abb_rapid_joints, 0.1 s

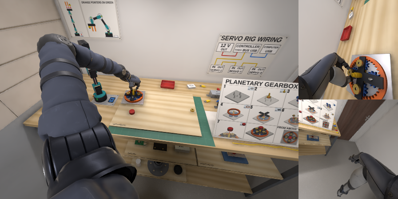R joints 38 123 -29 123 107 -51 18, 389 -434 268, 0 0 -100, 100 0 0, 96, tips 15 -12 123, 21 106 124, 4 106 125, -13 107 122, -28 104 102. L joints -14 111 -28 83 125 -13 -29, 450 681 56, 0 27 -96, -100 0 0, 8, tips 16 -31 124, 16 -63 126, 7 -44 66, -10 -40 59, -21 -40 53. Torso joints 585. Base. Head 52 40. Camera 103 67 547, 47 60 -64, 79 -62 0
T_ROB_R: MoveAbsJ [38.1,122.7,-29.1,123.4,107.5,-51.3,18.3], vmax, fine, tool0;
T_ROB_R: g_MoveTo 96.0;
T_ROB_R: Set_thumb [14.9,-12.0,123.1];
T_ROB_R: Set_index [21.1,105.6,124.2];
T_ROB_R: Set_middle [3.9,106.2,125.3];
T_ROB_R: Set_ring [-12.5,106.7,121.6];
T_ROB_R: Set_little [-28.2,104.4,102.2];
T_ROB_L: MoveAbsJ [-14.4,110.8,-28.5,82.9,125.2,-13.2,-28.9], vmax, fine, tool0;
T_ROB_L: g_MoveTo 7.6;
T_ROB_L: Set_thumb [15.9,-30.7,124.2];
T_ROB_L: Set_index [15.7,-62.7,125.7];
T_ROB_L: Set_middle [6.8,-43.8,66.3];
T_ROB_L: Set_ring [-9.6,-40.4,58.9];
T_ROB_L: Set_little [-21.1,-39.7,53.2];
Set_torso [585.4];
Set_base [0.0,0.0,0.0];
Set_head [51.9,39.9];

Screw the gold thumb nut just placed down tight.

T_ROB_R: MoveAbsJ [38.3,122.9,-29.0,123.6,107.6,-51.4,18.3], vmax, fine, tool0;
T_ROB_L: MoveAbsJ [-3.3,104.8,-31.6,80.2,126.2,-20.9,-42.6], vmax, fine, tool0;
T_ROB_L: g_MoveTo 0.0;
T_ROB_L: Set_thumb [16.2,-39.7,122.2];
T_ROB_L: Set_index [17.3,-51.6,122.7];
T_ROB_L: Set_middle [6.8,-43.8,64.2];
T_ROB_L: Set_ring [-9.7,-41.0,57.8];
T_ROB_L: Set_little [-20.9,-40.2,51.9];
